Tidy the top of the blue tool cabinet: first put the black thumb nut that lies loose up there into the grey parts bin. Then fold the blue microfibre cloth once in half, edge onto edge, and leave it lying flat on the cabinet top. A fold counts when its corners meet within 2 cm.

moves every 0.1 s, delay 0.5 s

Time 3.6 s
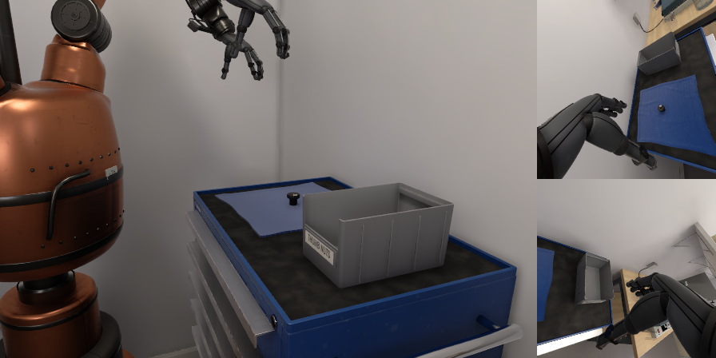C516 R497496441500600500592500460080t513490603i518589604m503590605r489590602e408415428 L483508529499600500408500540081t513510603i518411604m503411605r489410602e411405536

hold
R500502500 L500502500
R500508500e500509500 L500508500e500509500
R500517500e499518500 L500516500e499518500
R499523500e500522500 L499523500e501522500
R500524500e501521501 L499525500e504522500
R500523499e501521501 L500523500e503521500
R500521500e500521500 L500521500e501521500
R499520500e500520500 L500520500e500521500
R499519500e500520500 L499520500e500520500
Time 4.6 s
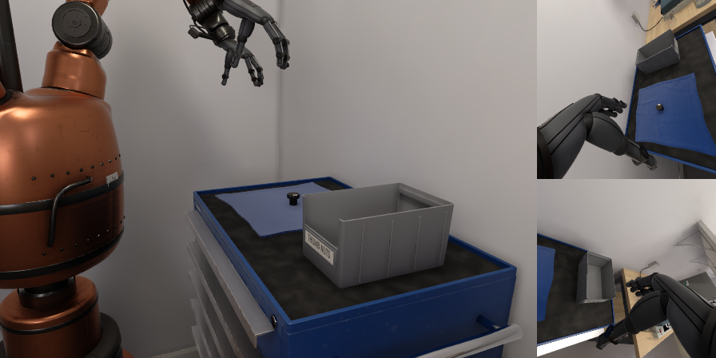C516 R497503441500600500592500460080t513490603i518589604m503590605r489590602e408422429 L483515529499600500408500540081t513510603i518411604m503411605r489410602e411411536

R499517500e499519499 L499517500e498519500
R500511500e498517498 L500512499e494517500
R500504500 L500504500
hold
hold
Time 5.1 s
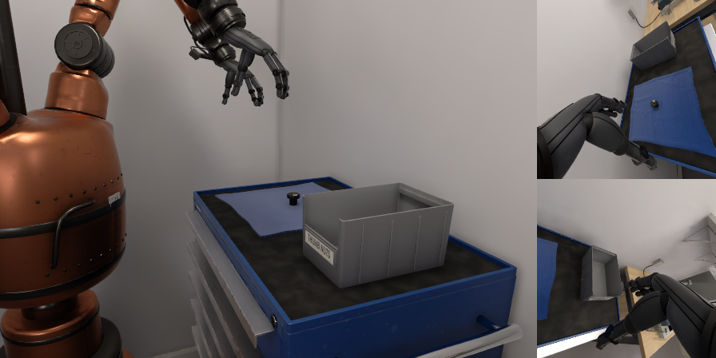C516 R497515441500600500592500460080t513490603i518589604m503590605r489590602e408433429 L483527529499600500408500540081t513510603i518411604m503411605r489410602e412423537

hold
hold
R494505492500496500500t500507501i500492501m500492500r500492500 L507507496500499500500t500493501i500508501m500508500r500508500
R487510484500491500500t500512501i500488501m500488500r500488500 L514514491500498500500t500489501i500512501m500512500r500512500
R481513477500487500500t500512501i500487501m500488500r500488500 L520521486500497500500t500488501i500513501m500512500r500512500
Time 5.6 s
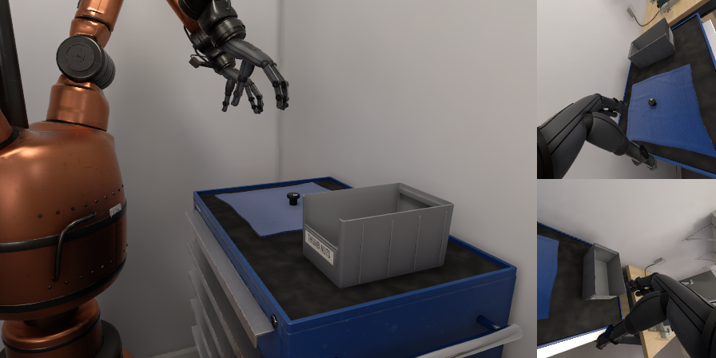C516 R497517441500600500592500460080t513490603i518589604m503590605r489590602e407438428 L483530529500600500408500540081t513510603i518411604m503411605r489410602e411427536

R478516473500484500500t500512500i500489500m500488500r500489500 L524524483500496500500t500496501i500501500m500501500r500506500
R476518471500483500500t500503500i500499500m500499500r500494500 L526526483500496500500t500498500i500502500m500503500r500503500
R475518470500483500500t500512500i500494500m500497500r500494500 L527527482500496499500t500493500i500503500r500503500e541516482
R475518471500483500500t500502500i500500499r500496500 L528527482500496499500t501480499i500511500m500507500r500503500e542517471
R475519470501483501500t501514499i500493499m500494499 L528526483501496499500t500500499i500502500m500503500e540518465
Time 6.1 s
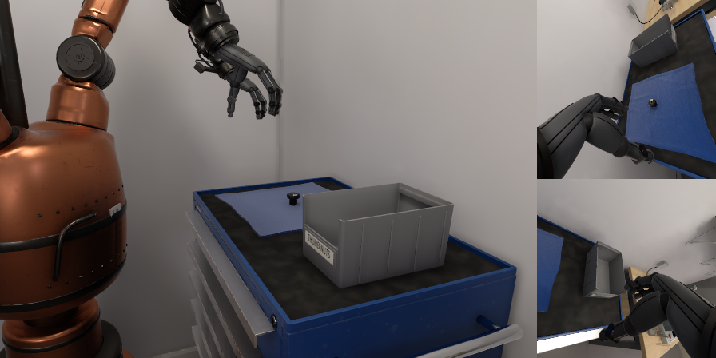C516 R492521435500600500596500472065t513500605i518577606m503579605r490579602e404435423 L488536525499600500407500537066t513500605i518423606m503421605r489421602e419430536

R476518471501483501500t500500499i500498500m500497500 L526525484501496499500t500496500i500503500m500504500e536520461
R477517473500484500500t500507499i500495500m500498500 L525523484500496499500t499508500i500497500m500501500e531521462
R478517475500485500500t499495500i500501500m500498500e484518450 L523522485500496499500m500500499
R479516476500486500500i500501500e481524447 L522522486500497500500m500499500e523523471
R482514479500488500500e480525452 L519520488500497500500
